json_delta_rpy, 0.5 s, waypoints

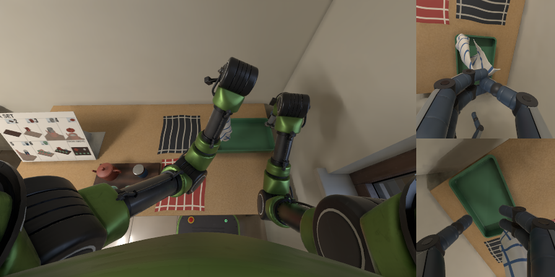R 536 -271 1062, 17 1 -98, -92 35 -16, 39, tips 0 -29 146, 12 28 147, -12 28 147. L 550 -62 1182, 26 0 -97, 97 3 26, 0, tips 0 0 140, 12 -5 145, -12 -1 143. Base. Camera 99 0 1655, 48 1 -88, 2 -100 0

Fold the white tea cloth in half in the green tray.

{"right": {"position": {"x": -2.1, "y": 1.8, "z": -10.4}, "rotation": {"roll": 1.7, "pitch": -3.6, "yaw": -2.1}, "thumb": {"thumb_x": 0.0, "thumb_y": 0.5, "thumb_z": -0.1}, "index": {"index_x": 0.0, "index_y": -0.3, "index_z": -0.1}, "middle": {"middle_x": 0.0, "middle_y": 0.2, "middle_z": 0.0}}, "left": {"position": {"x": 3.2, "y": -2.9, "z": 0.2}, "rotation": {"roll": 0.1, "pitch": -0.2, "yaw": 2.3}, "thumb": {"thumb_x": 0.0, "thumb_y": -16.4, "thumb_z": -10.2}, "index": {"index_x": 0.0, "index_y": 18.9, "index_z": -10.7}, "middle": {"middle_x": 0.0, "middle_y": 14.4, "middle_z": -8.4}}, "base": {"forward": -0.1, "left": 0.0, "turn_left": 0.0}}
